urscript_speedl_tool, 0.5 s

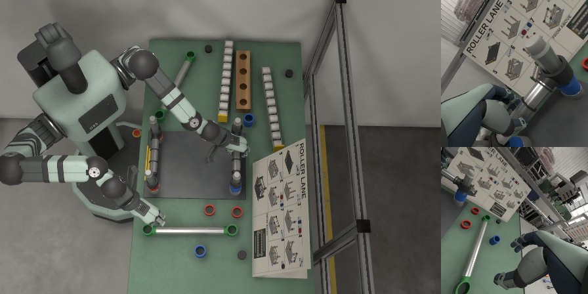R -189 1413 336, 0 100 0, 85 0 -52, 54, tips 13 6 105, 20 73 106, 5 72 106, -9 34 55. L 85 1527 588, 0 100 3, -100 0 3, 22, tips 12 -22 104, 20 -56 105, 5 -56 106, -9 -36 47. Base. Camera 1656, 2 93 37, 100 -2 0

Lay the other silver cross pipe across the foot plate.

speedl(in_tool([0.000, 0.000, 0.000, 0.00, 0.00, 0.00]), a=5) # right
rq_move(84) # right
set_thumb([0.000, 0.000, 0.000]) # right
set_index([0.000, 0.000, 0.000]) # right
set_middle([0.000, 0.000, 0.000]) # right
set_ring([0.000, 0.000, 0.000]) # right
speedl(in_tool([0.000, -0.002, 0.028, 0.00, 0.00, 0.00]), a=5) # left
rq_move(233) # left
set_thumb([0.000, 0.000, 0.000]) # left
set_index([0.000, 0.000, 0.000]) # left
set_middle([0.000, 0.000, 0.000]) # left
set_ring([0.000, 0.000, 0.000]) # left
set_base([0.000, 0.000, 0.000])
